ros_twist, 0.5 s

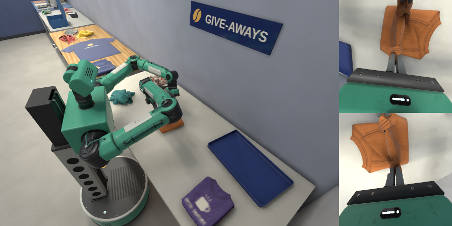R 444 100 130, 21 -32 -92, 21 -91 36, 5. L 578 132 128, -6 -38 -93, -21 91 -36, 6. Base. Camera 270 -779 950, 21 70 -69, 96 -29 0

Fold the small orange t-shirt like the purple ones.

right_twist: {linear: {x: -0.022, y: 0.100, z: -0.112}, angular: {x: -0.17, y: -0.05, z: 0.00}}
right_gripper: {position: 0.003}
left_twist: {linear: {x: -0.019, y: 0.099, z: -0.109}, angular: {x: -0.18, y: -0.05, z: 0.00}}
left_gripper: {position: 0.005}
cmd_vel: {linear: {x: 0.000, y: 0.000}, angular: {z: 0.000}}
